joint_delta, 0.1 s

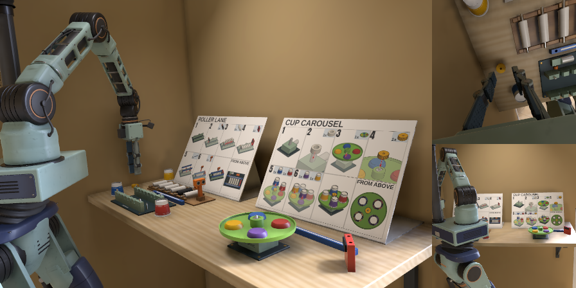R joints -73 46 10 90 -10 45 47, 128 538 882, 0 -1 -100, 65 -76 1, 41. Torso joints 392. Base. Camera 576 -923 1171, -8 99 -14, 100 7 -7

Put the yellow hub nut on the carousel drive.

R493510499496499489508500 B500500500
